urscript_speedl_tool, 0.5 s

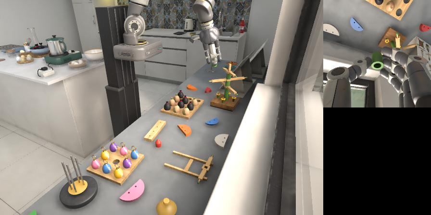R 274 309 1095, 28 96 4, 13 -8 99, 23, tips 0 -24 175, 30 18 177, 0 22 178, -30 19 177. Base. Camera 1451, -2 48 88, 100 3 0

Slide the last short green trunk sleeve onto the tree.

speedl(in_tool([-0.114, 0.142, 0.020, -0.02, 0.01, -0.05]), a=5)
rq_move(242)
set_thumb([0.000, 0.000, 0.000])
set_index([0.000, 0.000, 0.000])
set_middle([0.000, 0.000, 0.000])
set_ring([0.000, 0.000, 0.000])
set_base([0.000, 0.000, 0.000])
